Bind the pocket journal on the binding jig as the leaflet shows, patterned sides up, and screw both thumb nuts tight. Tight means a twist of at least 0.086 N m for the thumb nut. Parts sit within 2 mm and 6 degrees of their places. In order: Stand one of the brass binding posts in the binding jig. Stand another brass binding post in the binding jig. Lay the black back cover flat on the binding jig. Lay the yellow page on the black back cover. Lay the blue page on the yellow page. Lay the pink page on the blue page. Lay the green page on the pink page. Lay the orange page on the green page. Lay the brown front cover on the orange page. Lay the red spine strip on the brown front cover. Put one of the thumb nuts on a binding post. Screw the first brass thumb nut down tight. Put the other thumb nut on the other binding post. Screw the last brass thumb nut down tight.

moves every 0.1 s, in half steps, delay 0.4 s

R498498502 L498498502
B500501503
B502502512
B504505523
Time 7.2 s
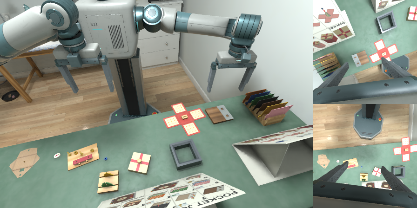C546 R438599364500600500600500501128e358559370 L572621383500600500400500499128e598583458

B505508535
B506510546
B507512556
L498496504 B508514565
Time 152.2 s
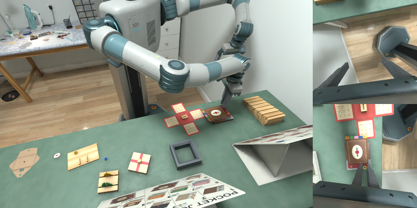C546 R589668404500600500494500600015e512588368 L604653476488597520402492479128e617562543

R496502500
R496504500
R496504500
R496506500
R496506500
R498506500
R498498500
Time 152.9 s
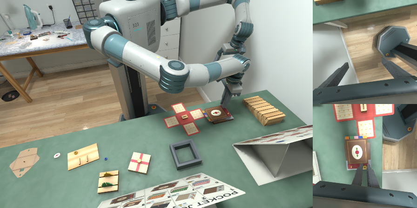C546 R589668404500600500494500600015e512589368 L604653476488597520402492479128e617562543

hold
hold
hold
hold
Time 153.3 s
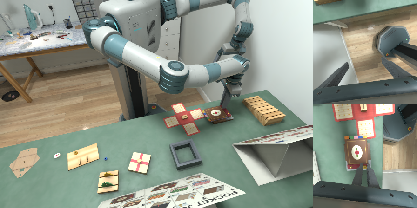C546 R589669404500600500494500600015e512589368 L604653476488597520402492479128e617562543

hold
R498498502500544500500
R498498502500588500500
R498498502500622500500
R498498502500634498500
R498498502500638498500
R498500500500640498500
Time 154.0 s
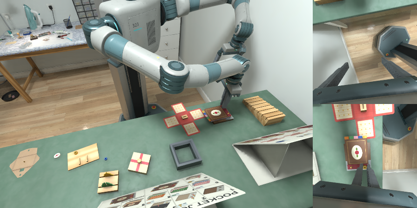C546 R589669404500600500505500600015e512589368 L604653476488597520402492479128e617562543

R500500500502640498500
R500500500502640498500
R498498500500640500500
R498498500500640500500
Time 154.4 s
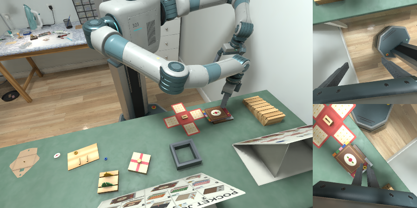C546 R589669404500600499571500570015e512590368 L604653476488597520402492479128e617562543

R498500500500640500500
R498500498500640498500
R498498498500640498500
R496498498500640500500
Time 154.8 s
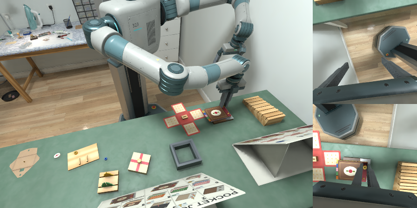C546 R589669404500600500600500499015e512592369 L604653476488597520402492479128e617562543

R496498498500640500500
R496500500500640500500e504522510
R496500500500640500500
R496500500500640500500
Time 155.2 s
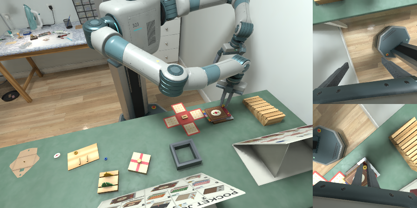C546 R589669404500600500570500429015e512594369 L604653476488597520402492479128e617562543

R496498500500640500500
R494498500500640500500
R494498500500640502500
R494498500500640502500
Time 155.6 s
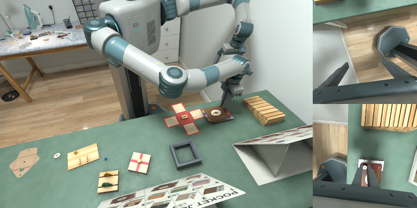C546 R589669404500600500499500400015e511597369 L604653476488597520402492479128e617562543

R496500500500640502500
R496500502500640500500
R496500502500640500500
R496498502500640500500e500528512
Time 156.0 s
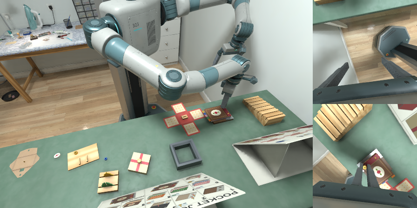C546 R589669404500600500429500430015e511599369 L604653476488597520402492479128e617562543

R496498502500640500500
R496500502500634500500
R496500502500596500500
R496500502502554500500
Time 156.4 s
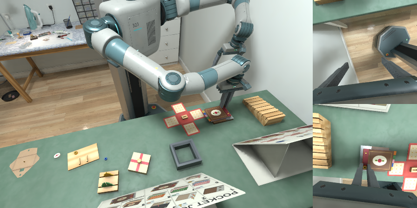C546 R589669404500600500400500501015e510603370 L604653476488597520402492479128e617562543

hold
hold
hold
hold
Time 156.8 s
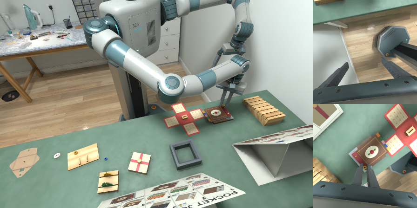C546 R589669404500600500422500563015e510606371 L604653476488597520402492479128e617562543

R496498502500500502515
R496498502500500502506
hold
hold
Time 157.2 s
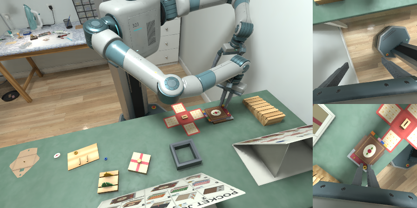C546 R589669404500600500426500567015e510606371 L604653476488597520402492479128e617562543

R498498500500476498500
R498498500500434498500
R498498498500394500500
R498498498500372500500
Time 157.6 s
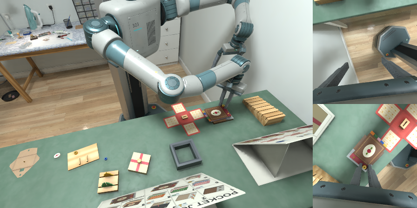C546 R589669404499600500426499567021e510606372 L604653476488597520402492479128e617562543

R498498500500364500500
R498498500500362500500
R498496500502360500500
R498496500502360500500
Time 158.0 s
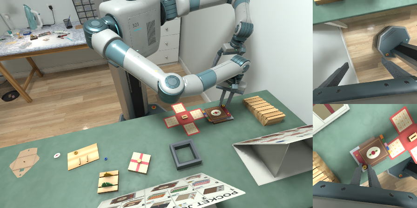C546 R589670404499600500404499527021e511604371 L604653476488597520402492479128e617562543

R498496500502360500500
R498498500500360498500
R498498500500360498500
R498498500500360500500
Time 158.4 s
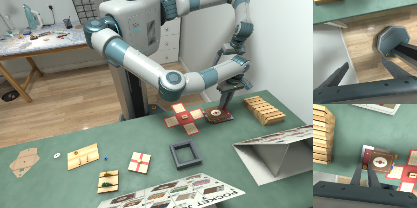C546 R589669404499600500413499451021e511600370 L604653476488597520402492479128e617562543

R498498500500360500500
R498498500500360500500
R498498500500360500500
R498496500500360500500
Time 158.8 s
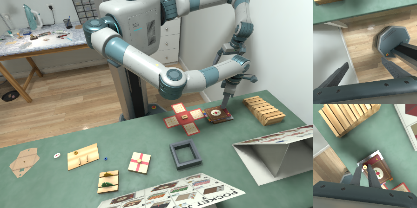C546 R589669404500600499473499404021e512597369 L604653476488597520402492479128e617562543

R496498502500360500500
R496498502502360500500
R496498500502360500500
R498498500500360500500
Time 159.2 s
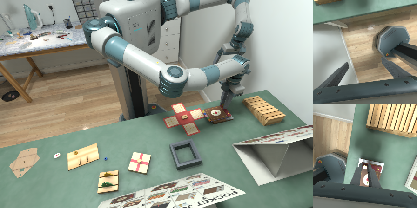C546 R589670404500600499549499413021e512594369 L604653476488597520402492479128e617562543

R498496500500360500500
R496498502500360500500
R496498502500360500500
R496498502500360500500
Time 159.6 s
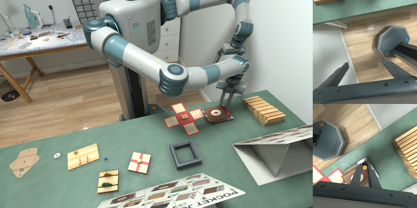C546 R589670404500600500596500473021e512592368 L604653476488597520402492479128e617562543

R496498500500360500500
R496498498500360500500
R496498498500360500500
R496496498500360500500
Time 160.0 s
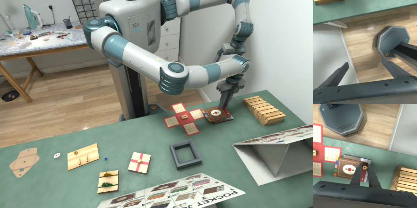C546 R589670404500600500587500549021e512590368 L604653476488597520402492479128e617562543

R496496500500384500500
R498498500500426500500
R498498502500464500500
hold
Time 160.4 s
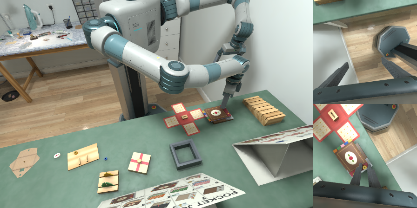C546 R589670404500600500527500596021e512589368 L604653476488597520402492479128e617562543

R496498500500496500489
R496498500500500500500
hold
hold
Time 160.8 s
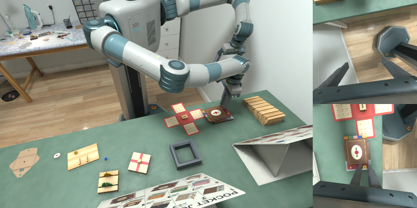C546 R589669404500600500494500600021e513588368 L604653476488597520402492479128e617562543

R496498500500524500500
R498498500500566500500
R498498500500606500500e500516504
R498498500500628500500
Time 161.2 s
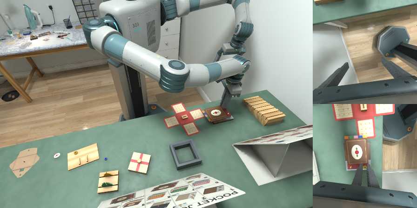C546 R589669404500600500494500600015e513588368 L604653476488597520402492479128e617562543

R498498500500636500500
R498498500500638500500
R498498500500640500500
R498498500500640500500
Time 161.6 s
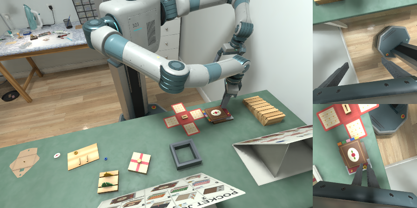C546 R589669404500600500540500592015e512590368 L604653476488597520402492479128e617562543

R498498500500640500500
R498498500500640500500
R496498500500640500500
R496498500500640500500
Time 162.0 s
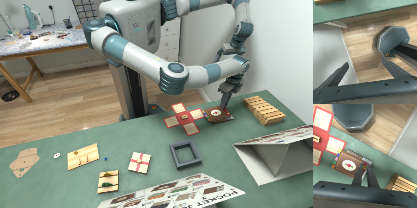C546 R589669404500600500593500538015e512591368 L604653476488597520402492479128e617562543

R496498500500640500500
R496498500500640500500
R496498500500640500500
R496498500500640500500e502522508
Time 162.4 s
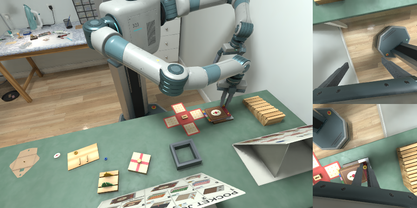C546 R589669404500600500592500461015e512592369 L604653476488597520402492479128e617562543

R496498500500640500500
R496498500500640500500
R496498500500640500500
R496498500500640500500
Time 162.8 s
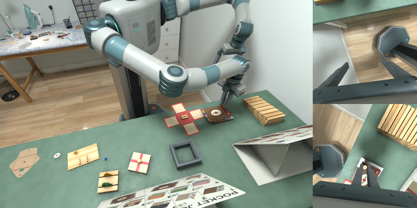C546 R589669404500600500538500407015e512594369 L604653476488597520402492479128e617562543

R496498500500640500500
R496498500500640500500
R496498500500640500500
R496498500500640500500
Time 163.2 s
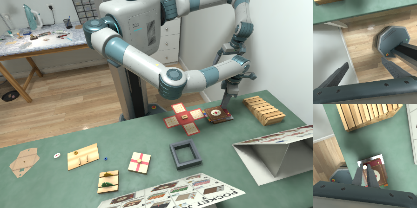C546 R589670404500600500461500408015e511598369 L604653476488597520402492479128e617562543

R496498500500640502500
R496498502500640502500
R496498502500640502500
R496498502500640500500
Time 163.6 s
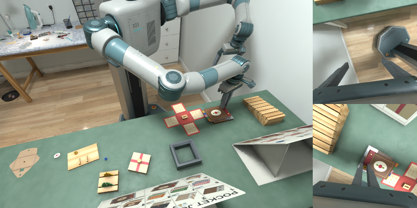C546 R589670404500600500407500462015e511601370 L604653476488597520402492479128e617562543

R496498502500616500500e500528514
R496498502500574500500
hold
hold
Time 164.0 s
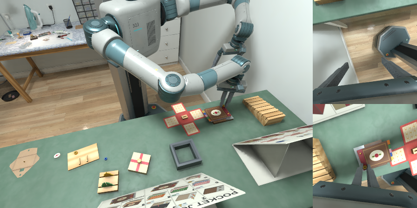C546 R589670404500600500408500539015e511604371 L604653476488597520402492479128e617562543

hold
hold
R496498500500500500515
R496498500500500500506
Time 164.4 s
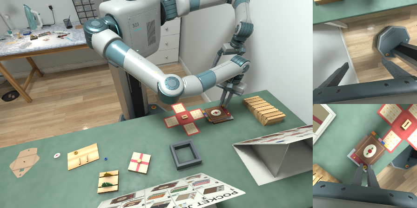C546 R589670404500600500425500566015e510606372 L604653476488597520402492479128e617562543

R496498500500494500500
R498498500500458500500
R498498500500414500500
R498498498500380500500
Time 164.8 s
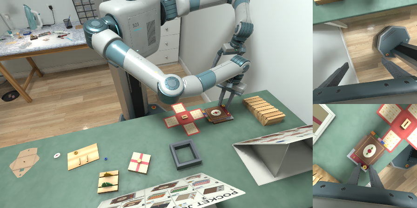C546 R589670404500600500425500566021e510607372 L604653476488597520402492479128e617562543

R498498498500366500500
R498496498500362500500
R498496500500360500500
R498498500502360500500
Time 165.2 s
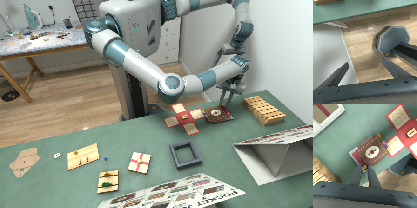C546 R589670404499600500406500535021e511604371 L604653476488597520402492479128e617562543

R498498500502360500500
R498498500500360500500
R498498500500360500500
R498496500500360500500
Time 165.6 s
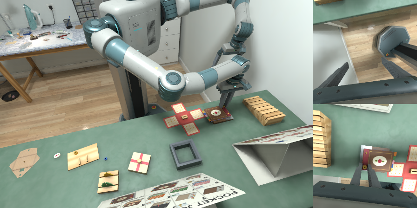C546 R589670404499600500409499459021e511600370 L604653476488597520402492479128e617562543

R498496500502360500500
R498498502502360500500
R498498502502360500500
R498498502500360498500
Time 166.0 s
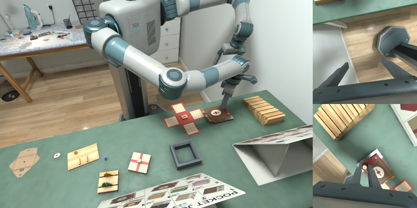C546 R589670404499600499464499407021e512597370 L604653476488597520402492479128e617562543

R498498502500360498500
R496498500500360500500
R496498500500360500500
R496498500500360500500
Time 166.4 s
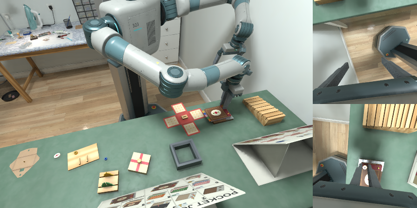C546 R589670404500600500541500409021e512594369 L604653476488597520402492479128e617562543

R496496502500360500500
R496496500500360500500
R496498500500360500500
R496498500500360500500
